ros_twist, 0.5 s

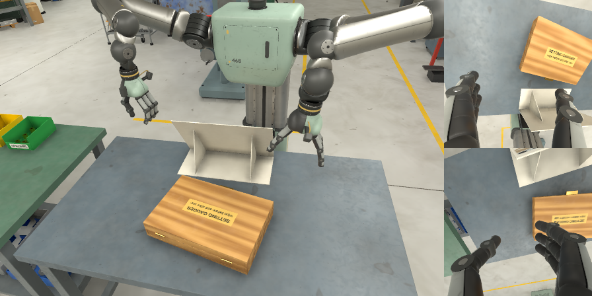R 418 -325 379, 0 0 -100, 6 100 -1, 60, tips 0 -39 145, 23 38 147, 0 38 147, -23 38 146. L 439 234 355, 3 -14 -99, 15 -98 14, 126, tips 0 76 145, 23 -74 147, 0 -74 147, -23 -74 147. Base. Camera 1157 325 919, -72 -33 -61, -37 93 -7

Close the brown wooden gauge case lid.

finished: true
